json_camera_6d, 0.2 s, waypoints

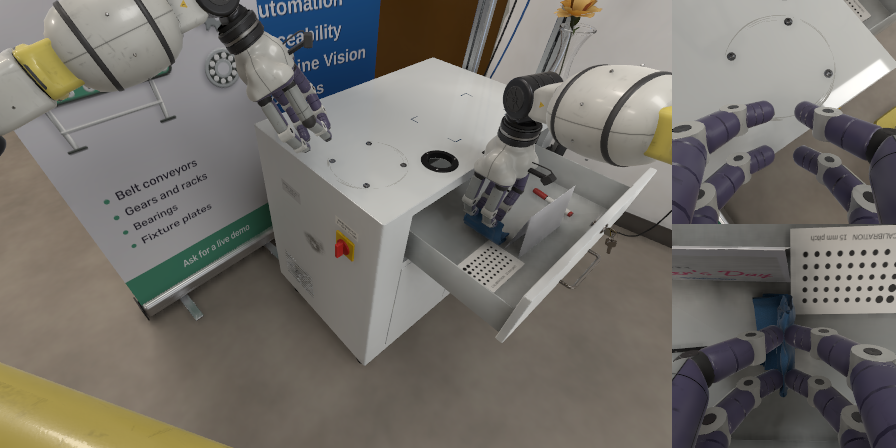R 415 -33 970, 3 69 73, -78 47 -41, 0, tips 29 -12 234, 29 13 235, -29 13 235, -29 -13 235. L -54 -217 842, 50 59 64, 7 71 -70, 22, tips 30 24 234, 29 -24 235, -29 -24 235, -29 24 235. Camera 1398, 0 -70 -71
{"right": {"position": [0.415, -0.033, 0.970], "rotation": [0.627, 0.554, -0.548, -0.779, 0.473, -0.413], "gripper": 0.000, "thumb": [0.029, -0.012, 0.234], "index": [0.029, 0.013, 0.235], "middle": [-0.029, 0.013, 0.235], "ring": [-0.029, -0.013, 0.235]}, "left": {"position": [-0.054, -0.217, 0.842], "rotation": [0.865, -0.394, -0.311, 0.069, 0.707, -0.704], "gripper": 0.022, "thumb": [0.030, 0.024, 0.234], "index": [0.029, -0.024, 0.235], "middle": [-0.029, -0.024, 0.235], "ring": [-0.029, 0.024, 0.235]}}

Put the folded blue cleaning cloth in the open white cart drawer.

{"right": {"position": [0.412, -0.028, 0.972], "rotation": [0.627, 0.554, -0.548, -0.778, 0.473, -0.413], "gripper": 0.000, "thumb": [0.029, -0.005, 0.230], "index": [0.029, 0.000, 0.228], "middle": [-0.029, -0.001, 0.228], "ring": [-0.029, 0.000, 0.228]}, "left": {"position": [-0.054, -0.217, 0.842], "rotation": [0.865, -0.394, -0.311, 0.069, 0.707, -0.704], "gripper": 0.022, "thumb": [0.030, 0.024, 0.234], "index": [0.029, -0.024, 0.234], "middle": [-0.029, -0.024, 0.235], "ring": [-0.029, 0.024, 0.235]}}
